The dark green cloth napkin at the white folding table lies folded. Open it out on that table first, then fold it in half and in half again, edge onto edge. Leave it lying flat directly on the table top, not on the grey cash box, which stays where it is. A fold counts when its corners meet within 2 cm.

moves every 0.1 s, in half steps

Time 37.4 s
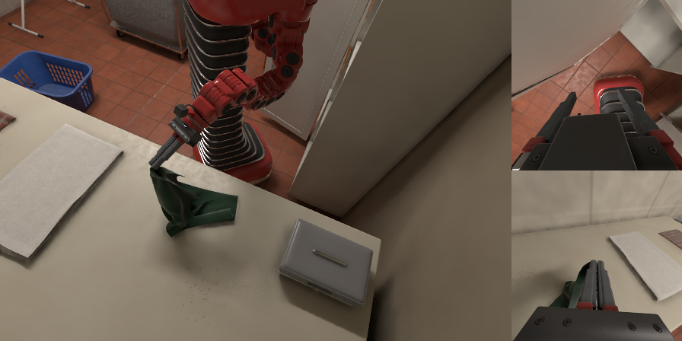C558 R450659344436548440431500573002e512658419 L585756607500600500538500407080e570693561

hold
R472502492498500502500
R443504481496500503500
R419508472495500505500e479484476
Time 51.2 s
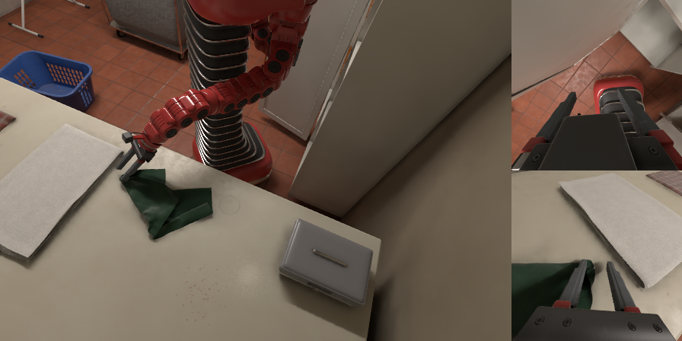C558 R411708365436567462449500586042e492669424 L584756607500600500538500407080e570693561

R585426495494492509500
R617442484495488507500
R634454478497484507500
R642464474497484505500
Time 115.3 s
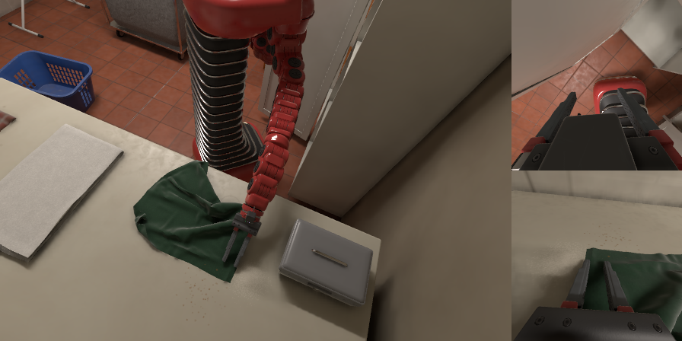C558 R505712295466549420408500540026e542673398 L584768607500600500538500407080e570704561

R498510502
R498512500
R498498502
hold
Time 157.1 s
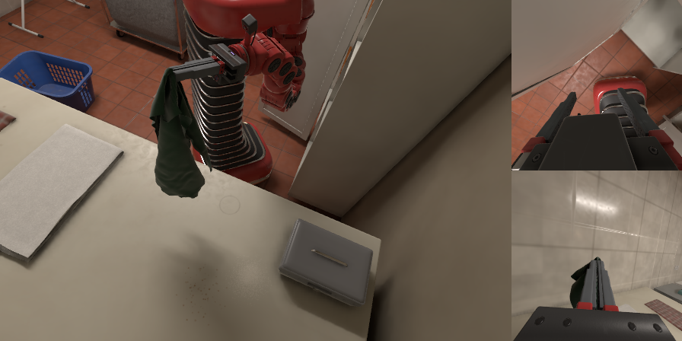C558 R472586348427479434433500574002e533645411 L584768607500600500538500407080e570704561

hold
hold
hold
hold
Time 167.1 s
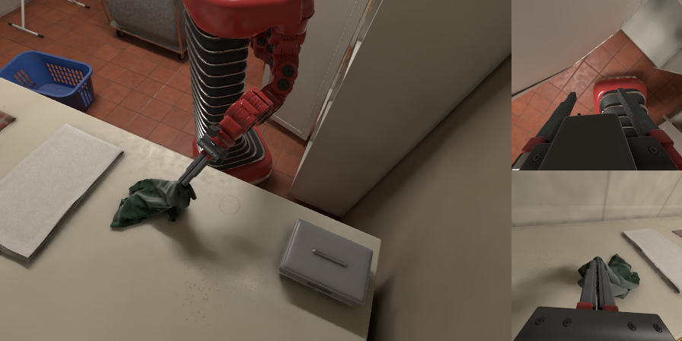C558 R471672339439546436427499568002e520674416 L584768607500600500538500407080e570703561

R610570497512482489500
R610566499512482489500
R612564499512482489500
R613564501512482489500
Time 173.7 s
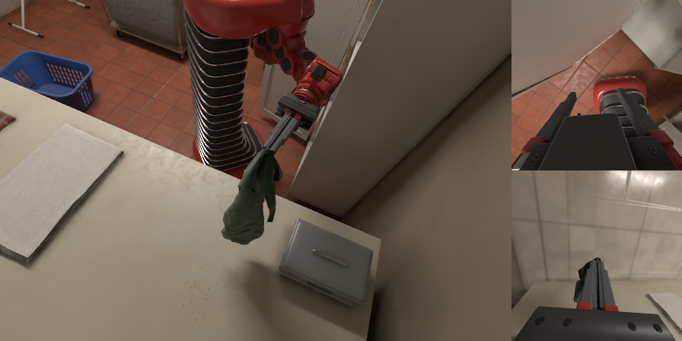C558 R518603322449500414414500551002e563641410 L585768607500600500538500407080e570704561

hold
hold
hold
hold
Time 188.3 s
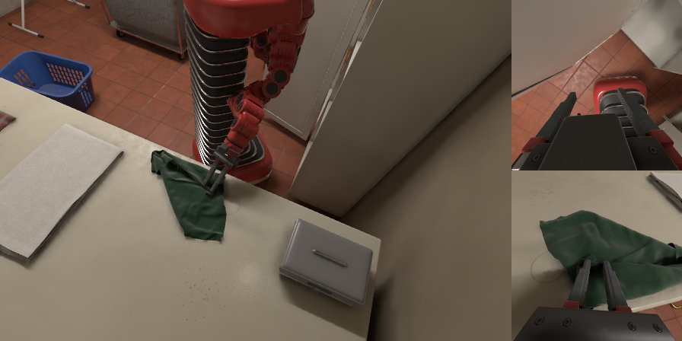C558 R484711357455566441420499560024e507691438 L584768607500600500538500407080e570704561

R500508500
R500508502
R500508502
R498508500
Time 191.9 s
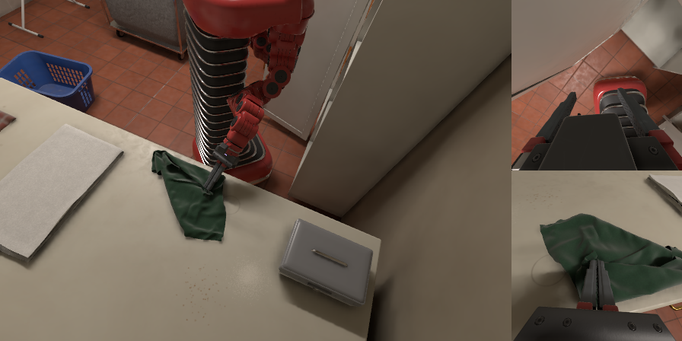C558 R483708356454565440421500561002e507690438 L584768607500600500538500407080e570704561

R483428485493504506500
R483432487493504506500
R488450490
hold
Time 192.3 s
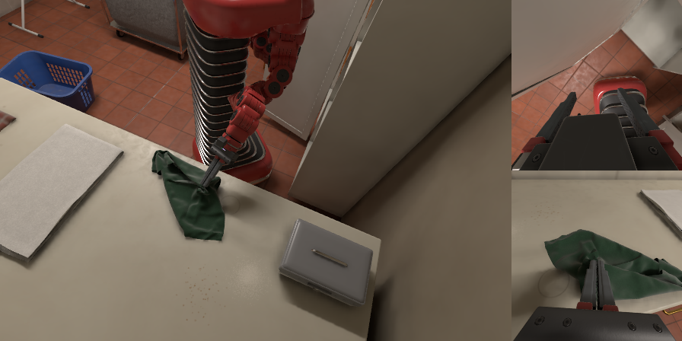C558 R481699354452563439422500562002e508684435 L584768607500600500538500407080e570704561

hold
hold
hold
hold
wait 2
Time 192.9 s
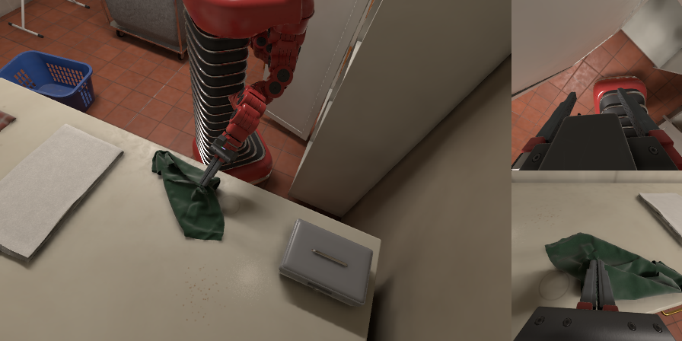C558 R480697353451562439422500563002e508683434 L584768607500600500538500407080e570704561

R477484488496504501500e507502482
R456468475493508504500e515496466
R436454460491510506500
R429448452490512510500
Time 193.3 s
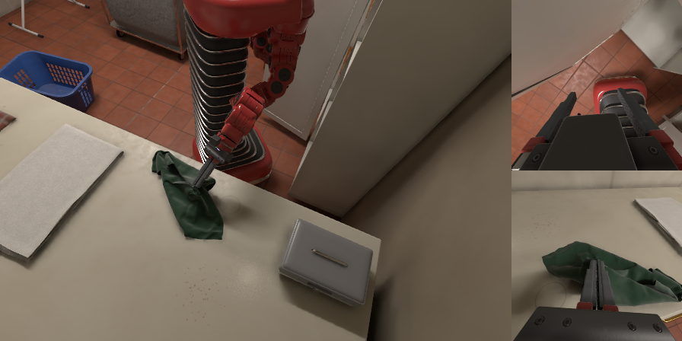C558 R474693349448560439424501565002e510682430 L584768607500600500538500407080e570704561

R419454454488512511500e524484448
R414460453488512513500e523488446
R409474456488512511500
R403486457492512510500
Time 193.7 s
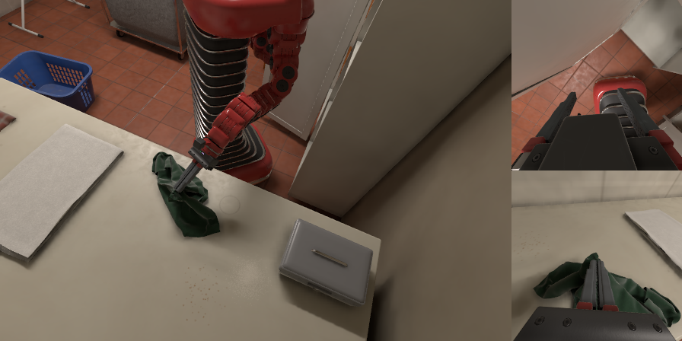C558 R463688342442555439428501569002e513679422 L584768607500600500538500407080e570704561

R404500461491512508500
R403512465493512508500
R406524471493512508500
R408534472495512507500
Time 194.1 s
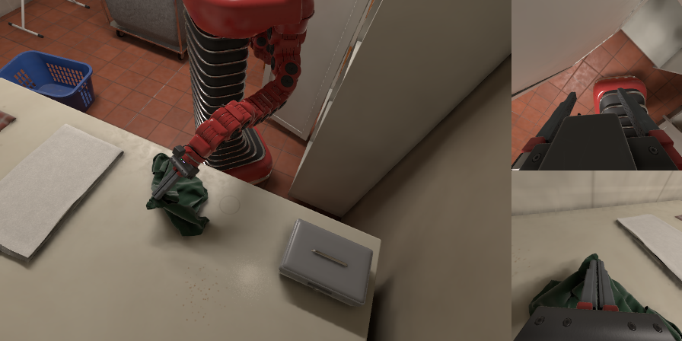C558 R448689336437551441432501574002e515674414 L584768607500600500538500407080e570704561

R413548477497512507500
R419556482497510505500
R430568486497508505500
R435574491498506502500
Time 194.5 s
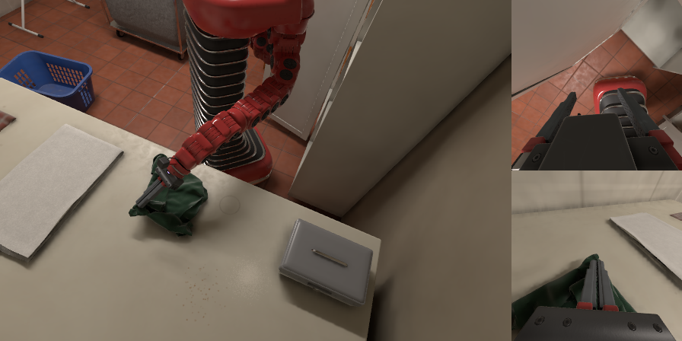C558 R434699333431548445438500578002e512670409 L584768607500600500538500407080e570704561

R447578493
R458574494500502498500
R473556497
R484532499
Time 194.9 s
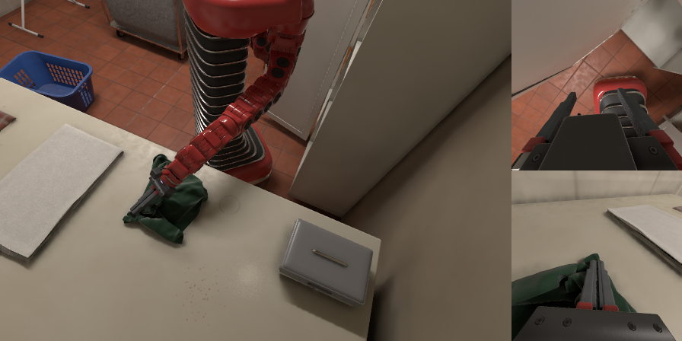C558 R428709331431548446439500579002e506674408 L584768607500600500538500407080e570704561

hold
hold
hold
hold
R498500502500500500524
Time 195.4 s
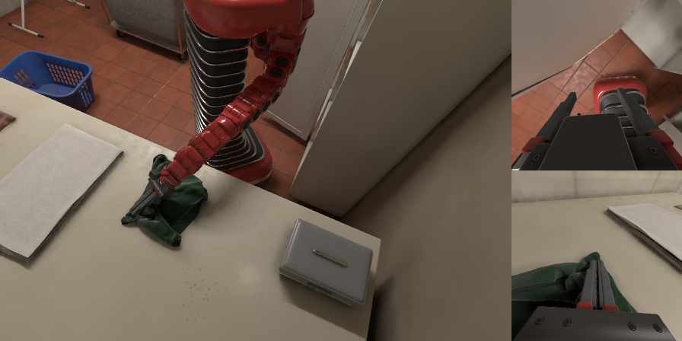C558 R427710332431548446439501579002e505674408 L584768607500600500538500407080e570704561

hold
hold
hold
hold
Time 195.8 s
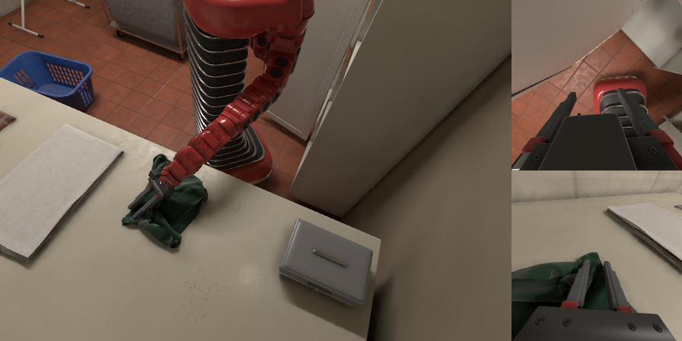C558 R427711332431548446439501579026e505674408 L584768607500600500538500407080e570704561

hold
hold
hold
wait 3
Re498510502
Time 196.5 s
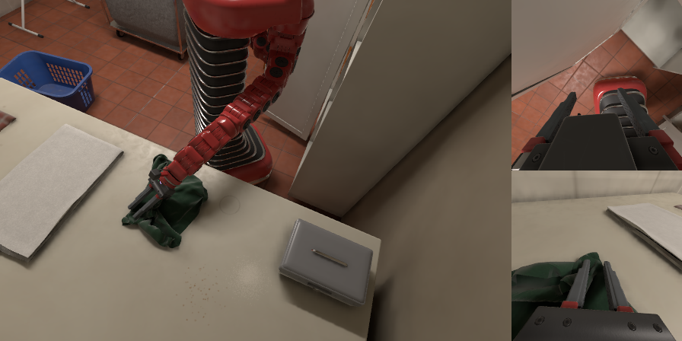C558 R427710332431548446439501579026e505674408 L584768607500600500538500407080e570704561

Re495522503
Re493526506
R500492502500500500540e493524506
R502476508500500500540e501508506
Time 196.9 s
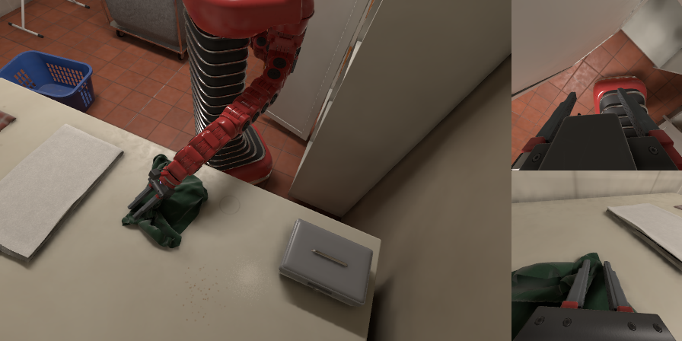C558 R427710332431549447439500579027e504677408 L584768607500600500538500407080e570704561

R510450510500498502540e515488505
R523426522502498500539e523484514
R545416531504496497500e527494521
R567414539509492492500e520498526
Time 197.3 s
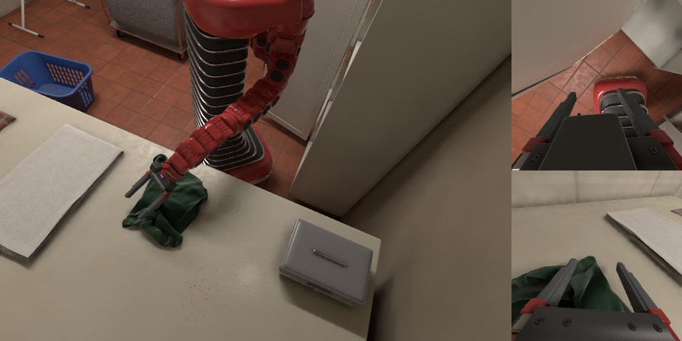C558 R429704333431549446438500579077e506677410 L584768607500600500538500407080e570704561

R587420543514488487500
R595430545517486482500
R595436545517486482500
R584446542517488482500
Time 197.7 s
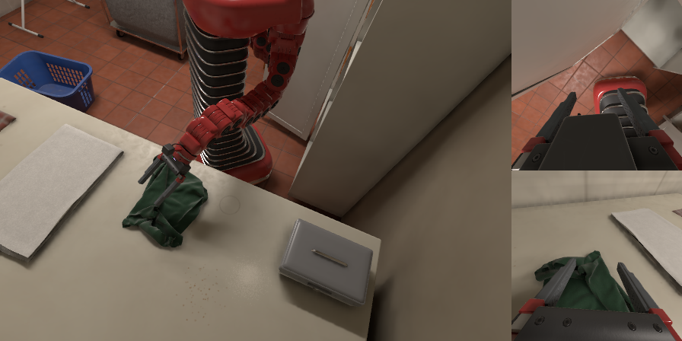C558 R441691340438556445434500575080e508675415 L584768607500600500538500407080e569704561

R571456536515492485500
R548470525
hold
hold
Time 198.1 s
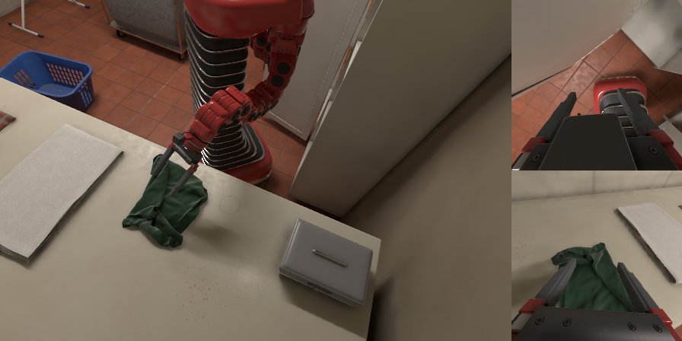C558 R453685345444563446430500572080e509671416 L584768607500600500538500407080e569704561

hold
hold
R491510524502504498500
R484520548502510498500
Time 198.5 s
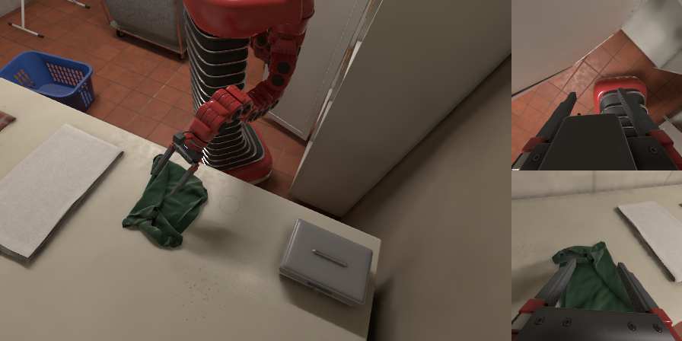C558 R453685345445564447431500572080e509670416 L584768607500600500538500407080e570704561

R471534578502516498500
R467540595502522498500e469536568
R461542604501524496500
R463544606503524495500
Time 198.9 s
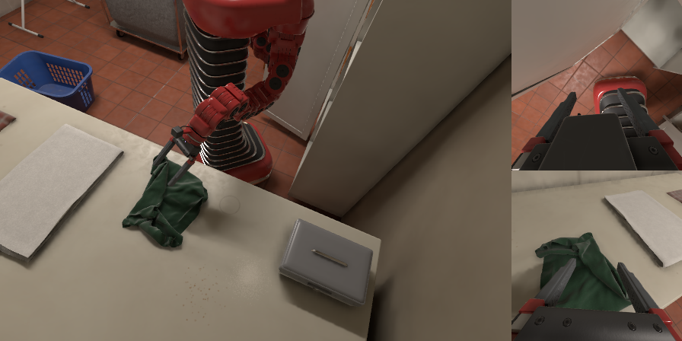C558 R449691358441566453438500578080e504677425 L584768607500600500538500407080e570704561

R465536597503522495500
R470536582504520497500
R479522555
hold
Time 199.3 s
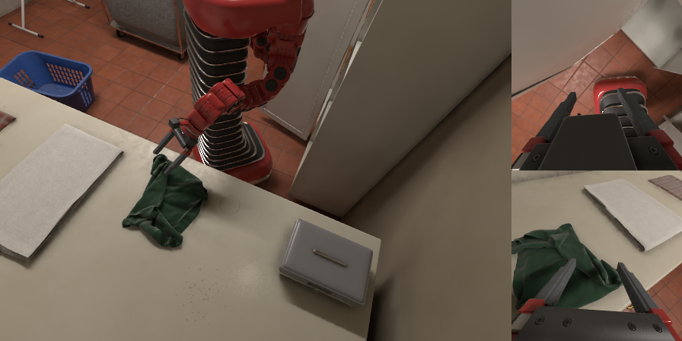C558 R444696371437567460447500585080e498681435 L584768607500600500538500407080e570704561

R495506515502504498500
hold
hold
hold
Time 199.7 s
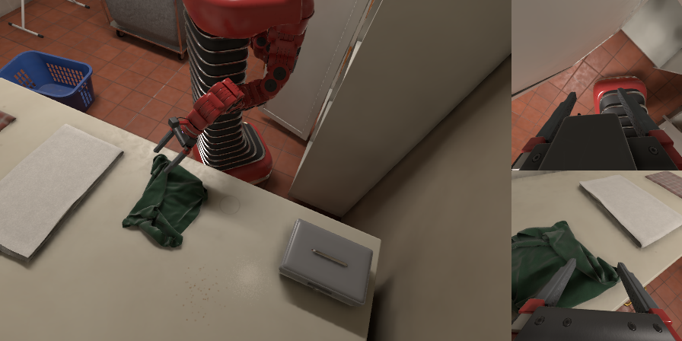C558 R444697373437567462448500585080e498681436 L584768607500600500538500407080e570704561

R498494472498494502480
R499488439497488505500
R501484400495480507500
R506484374492476510500
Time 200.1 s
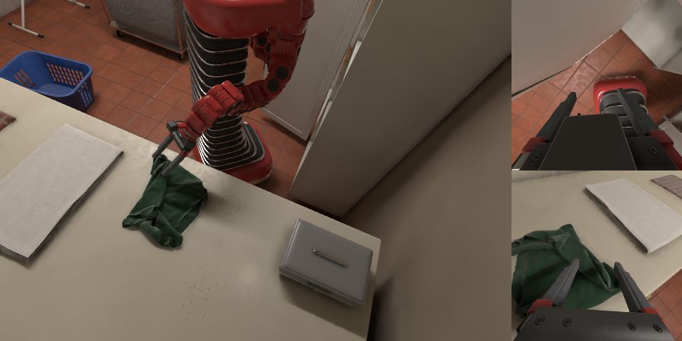C558 R443696366438566458444500583061e501679431 L584768607500600500538500407080e570704561

R511490359490474512500
R518496351488472513500
R524506352487472515500e546492427
R530516359487474515500e539496433
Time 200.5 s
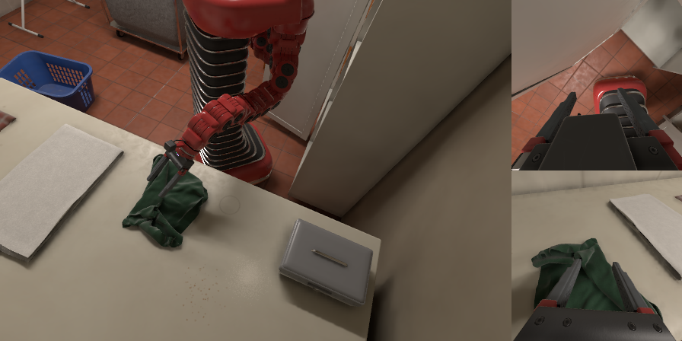C558 R445695344441561447433501575060e509675417 L584768607500600500538500407080e570704561

R529518375487476515500
R525518395488480513500
R520510428
hold
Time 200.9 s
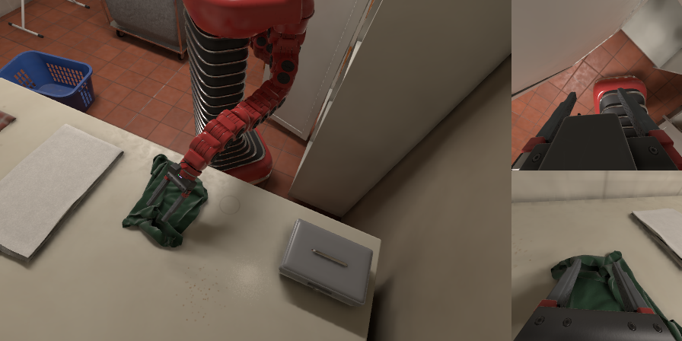C558 R448699328444556439426500568060e513673409 L584768607500600500538500408080e570704561

R505500485496496503500
hold
hold
hold
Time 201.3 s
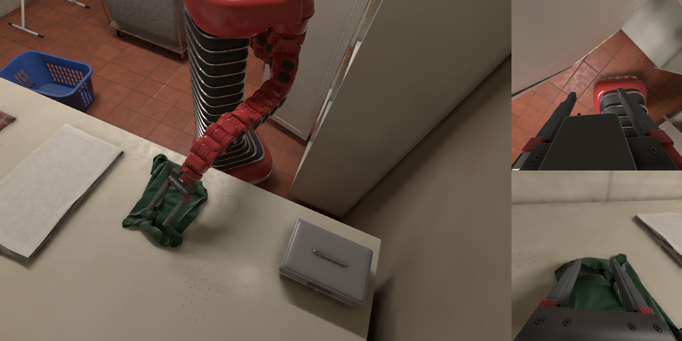C558 R449699324444554437425500566060e514674408 L584768607500600500538500407080e570704561

R476500501495502505482
R449504500491506508500
R427508501488508511500
R416510501488510511500
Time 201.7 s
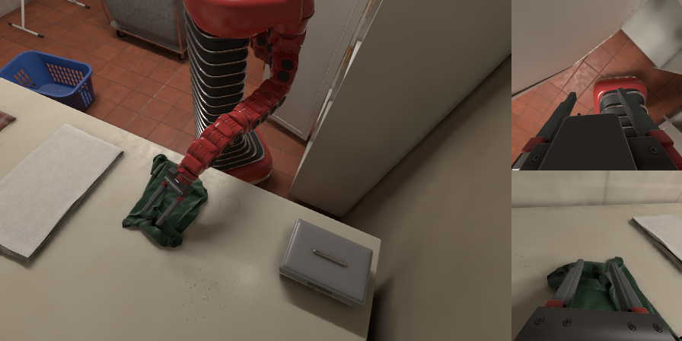C558 R445699324442551436426500567051e512673408 L584768607500600500538500407080e570704561

R415516504486510513500
R417520503488510513500
R428528499490508510500
R442542496493506506500
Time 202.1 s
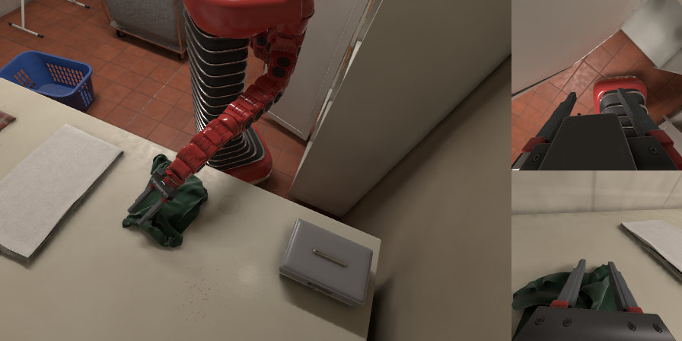C558 R431702324435542437430500572042e505672407 L584768607500600500538500407080e570704561

R460548496
R477548497e455494501
R491536498e465476501
Re479476498
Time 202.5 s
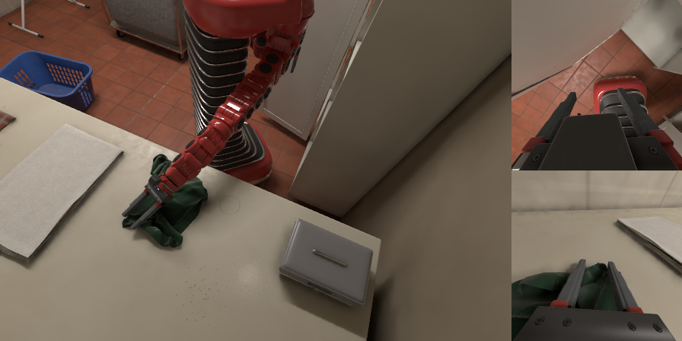C558 R426709323433540438432500573042e499674408 L584768607500600500538500408080e570704561

hold
hold
hold
hold
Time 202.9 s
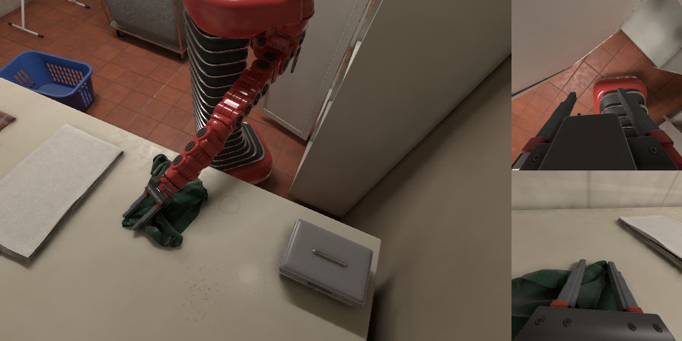C558 R426711323433540437431500573042e497672408 L584768607500600500538500407080e570704561

hold
hold
R500498502500500500494
hold
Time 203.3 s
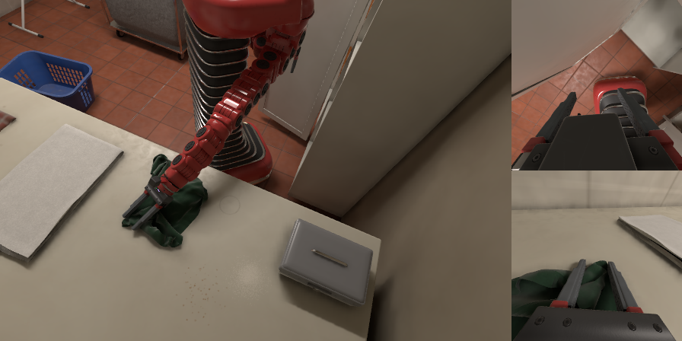C558 R426711323433540437431500573040e497672408 L584768607500600500538500407080e570704561

hold
R500498502500500500494
hold
R500498502500500500494
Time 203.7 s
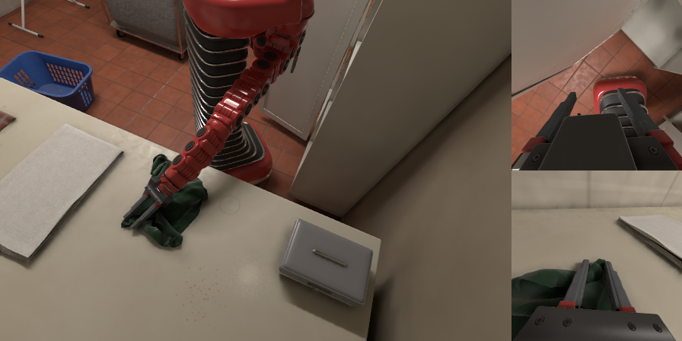C558 R426711323433540437431500573025e497672408 L584768607500600500538500407080e570704561

hold
R500498502500500500494
hold
R498498502500500500494
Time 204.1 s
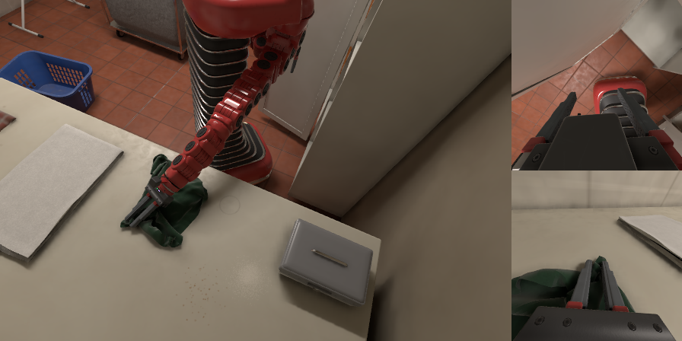C558 R426711323433540437431500573013e498672407 L584768607500600500538500407080e570704561

hold
R498498502500500500496
hold
R500498502500500500497
